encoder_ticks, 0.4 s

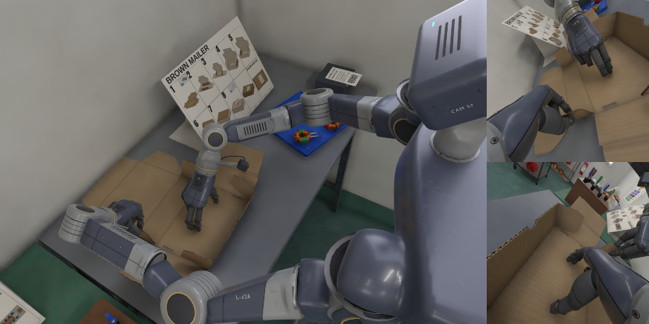R joints 16 65 -79 61 93 -62 -56, 531 27 15, 1 2 -100, 0 100 2, 91, tips 17 -7 124, 23 97 126, 5 100 124, -10 41 65, -21 39 58. L joints 19 71 -48 28 81 -82 -79, 649 176 59, 0 0 -100, -20 98 0, 0, tips 15 -40 124, 18 -52 125, 6 -44 67, -9 -40 60, -21 -40 54. Torso joints 560. Base. Camera 105 477 922, 35 -56 -75, -88 -47 -6
2235,2785,1151,2737,3106,1341,1411,91,17,-7,124,23,97,126,5,100,124,-10,41,65,-21,39,58,2260,2857,1498,2363,2974,1113,1147,0,15,-40,124,18,-52,125,6,-44,67,-9,-40,60,-21,-40,54,560,0,0,2048

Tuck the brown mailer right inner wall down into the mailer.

2229,2772,1143,2720,3102,1341,1394,75,15,-3,124,24,96,126,7,98,125,-10,41,65,-21,39,58,2392,2757,1451,2673,2945,1140,1177,0,19,-59,116,20,-35,116,6,-44,64,-10,-40,57,-21,-41,52,558,0,0,2048
